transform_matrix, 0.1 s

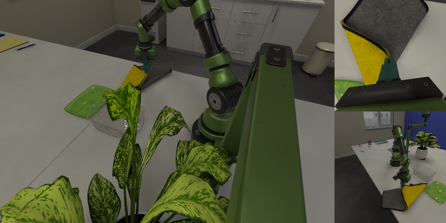R 409 -237 74, 1 -1 -100, -95 -30 -1, 3. Camera 12 426 548, 27 -64 -71, -92 -39 0
matrix: 0.299 -0.954 0.013 0.409 -0.954 -0.299 -0.006 -0.237 0.009 -0.011 -1.000 0.074; gripper: 0.003

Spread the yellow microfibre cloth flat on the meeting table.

matrix: 0.138 -0.990 0.001 0.376 -0.990 -0.138 -0.002 -0.214 0.002 -0.001 -1.000 0.098; gripper: 0.004
